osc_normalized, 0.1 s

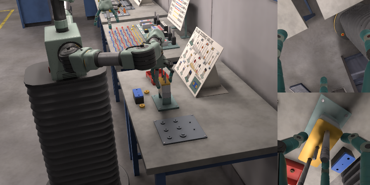R 473 -196 126, 9 -1 -100, -99 9 -9, 71, tips 0 -43 148, 36 25 149, -35 25 148. L 305 336 323, 0 0 -100, 0 -100 0, 142, tips 0 82 147, 71 -41 147, -71 -41 147. Base. Camera 21 -1684 864, 19 87 -45, 97 -25 -7

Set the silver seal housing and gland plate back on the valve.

[-0.001, -0.003, 0.113, 0.000, 0.000, 0.000, -0.46, 0.000, -0.024, 0.005, 0.029, 0.018, 0.000, -0.037, 0.018, 0.000, 0.000, 0.000, 0.000, 0.000, 0.000, 0.000, -1.00, 0.000, 0.000, 0.000, 0.000, 0.000, 0.000, 0.000, 0.000, 0.000, 0.000, 0.000, 0.000]
